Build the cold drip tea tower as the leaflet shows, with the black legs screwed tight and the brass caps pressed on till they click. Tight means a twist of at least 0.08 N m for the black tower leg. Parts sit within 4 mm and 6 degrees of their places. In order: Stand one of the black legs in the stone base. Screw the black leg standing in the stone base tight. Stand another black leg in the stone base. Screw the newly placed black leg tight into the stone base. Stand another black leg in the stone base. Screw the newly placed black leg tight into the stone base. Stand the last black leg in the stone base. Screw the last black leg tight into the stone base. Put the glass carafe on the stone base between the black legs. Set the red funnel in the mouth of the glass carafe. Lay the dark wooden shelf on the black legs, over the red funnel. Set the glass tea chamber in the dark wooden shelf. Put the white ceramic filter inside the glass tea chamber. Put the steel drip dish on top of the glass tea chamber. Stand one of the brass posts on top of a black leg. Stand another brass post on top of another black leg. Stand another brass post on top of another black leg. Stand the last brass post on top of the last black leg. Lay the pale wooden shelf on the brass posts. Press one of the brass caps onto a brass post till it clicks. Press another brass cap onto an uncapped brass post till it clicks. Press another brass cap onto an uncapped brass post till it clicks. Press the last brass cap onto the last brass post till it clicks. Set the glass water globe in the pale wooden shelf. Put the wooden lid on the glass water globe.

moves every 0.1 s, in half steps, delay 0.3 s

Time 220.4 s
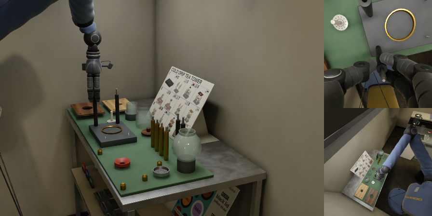C518 R426617646499600495505495400002t500488675i515512677m485513677e433482553

R498498502500538500500
R498498502500538500500
R498498502500538500500e506510491
R498498502500538500500
R498498502500538500500
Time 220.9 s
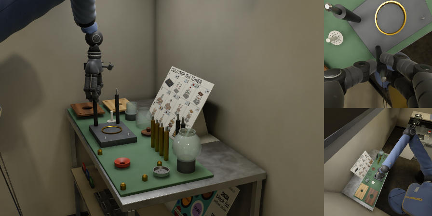C518 R427617646497600496469495405002t500488675i515512677m485513677e436486551

R498498502500538500500
R498498502500540500500
R496498501500540500500
R496498501500538500500e506510491
R496498501500538500500
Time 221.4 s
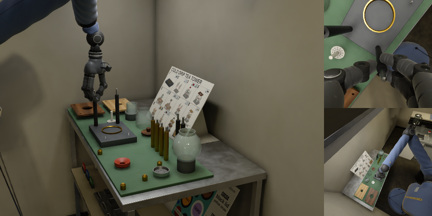C518 R427618646496600497437495422002t500488675i515512677m485513677e437489548

R496498501498538500500
R496498501500538500500
R496498501500538500500
R496498499500538500500
R496498501500538500500e504510491
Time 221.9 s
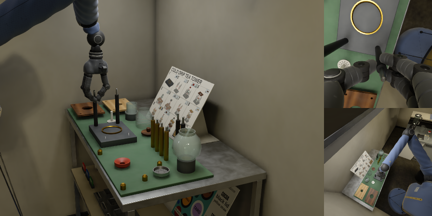C518 R427618645495600498414495450002t500488676i515512677m485513677e439491546

R496498501500538500500
R496498501500538500500
R496498501500538500500
R496498501500538500500
R496498501500538500500
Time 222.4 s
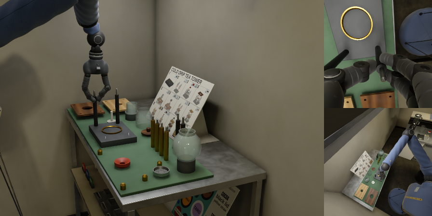C518 R427618645495600500401495484002t500487676i515512677m485513677e440494543

R494498501500538500500
R494498501500538500500e503508492
R496498501498538500500e501506494
R496496501498538500500e503510492
R496496501500538500500e506512489
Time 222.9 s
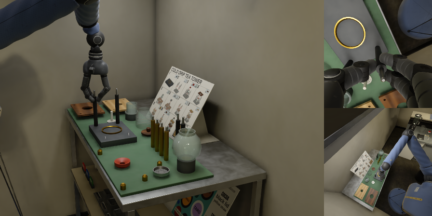C518 R427618645495600502402495520002t500487676i515512677m485512677e441497540

R496498501500538500500e506510489
R494498501500538500500e504512491
R494496501500538500500e504512491
R496496501500538500500e506512491
R494496501500538500500e506510491
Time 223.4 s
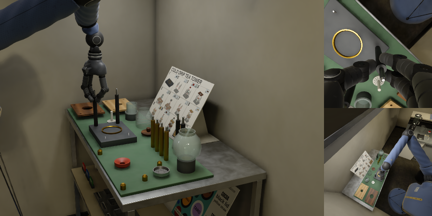C518 R427618644496600503415495553002t500487676i515511677m485512677e442498539

R494496501500538500500e503510492
R494498501500538500500e503510492
R494496501500538500500e503510492
R494496501500538500500e503510494
R494496501500538500500e503510494
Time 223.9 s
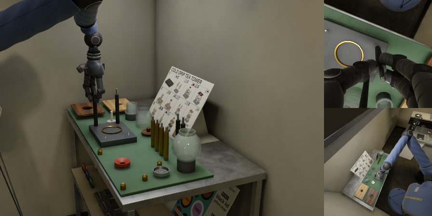C518 R427618644498600504440495580002t500487676i515511677m485512677e443500538

R494496501500538500500e503510494
R493496503500538500500e503508496
R493496503500538500500e504508499
R493496503500538500500e504508499
R493496503500538500500e502508498
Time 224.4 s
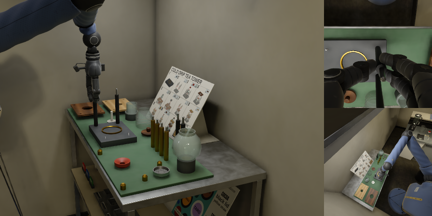C518 R426618644499600505472495596002t500487676i515511677m485512677e443502537

R493496503500538500500e502506498
R493496503500538500500e493486503
R493496503500538500500e485468505
R493496503500538500500e489478504
R493498503500538500500e500498500
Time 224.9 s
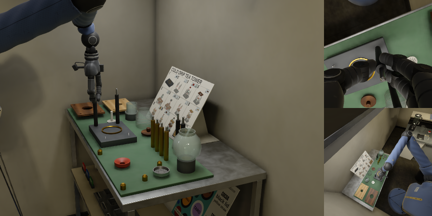C518 R426618644501600504508495600002t500487676i515511677m485513677e443501538

R495498503500538500500e504508499
R495496503500536500500e504508501
R493496503500534500500e504508501
R495498503500522500500e502506498
hold
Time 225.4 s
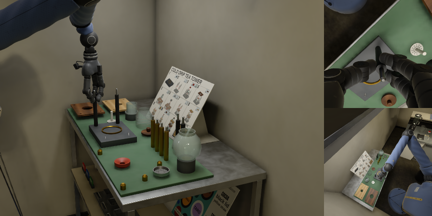C518 R426618644502600504543496590002t500487676i515511677m485513677e442498540

hold
hold
R498498502500500500500
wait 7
Rt500511495m500492497
Rt500505497i500498499m500497498
Rt500495500i500506501m500505500
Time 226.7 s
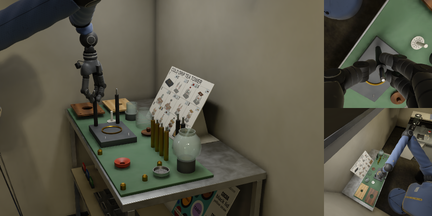C518 R426618644503600503552496585003t500487676i515512677m485513677e442498540

Rt500489501i500511501m500510501
Rt500488501i500512501m500511501
Ri500510501m500509501
Rt500497500i500504500m500503500
Ri500501500
Ri500499500
R497500506495500503500
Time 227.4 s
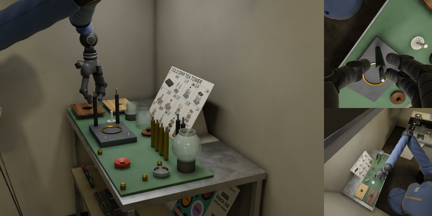C518 R426618644503600503552496585027t500475676i515524678m485524678e442498540

R499504508493494505500
R499504508493478503500
R499500504498458500500
R500496500500432500500e494488497
R500496498500412500500e492484499
R500496502500406500500e492486501
